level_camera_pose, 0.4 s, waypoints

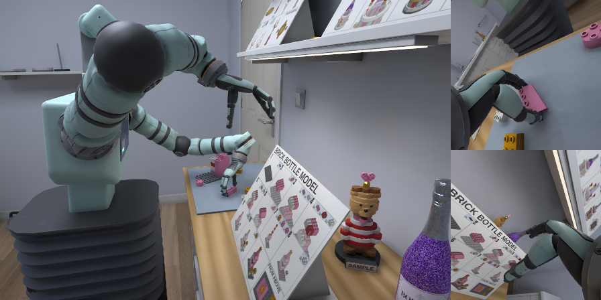R 55 121 642, 21 95 -23, 97 -23 -7, 81, tips 13 -10 103, 18 89 104, 3 89 105. L 10 479 1036, 0 100 0, 56 -1 83, 59, tips 13 -5 104, 18 -76 106, 3 -76 105. Base. Camera 504, 0 29 96, 100 2 0
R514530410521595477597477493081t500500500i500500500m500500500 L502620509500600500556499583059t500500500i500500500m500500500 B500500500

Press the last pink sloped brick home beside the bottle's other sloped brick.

R514530410521595477597476493081 L502615509500600500556499583044t500490500i500503501m500508500
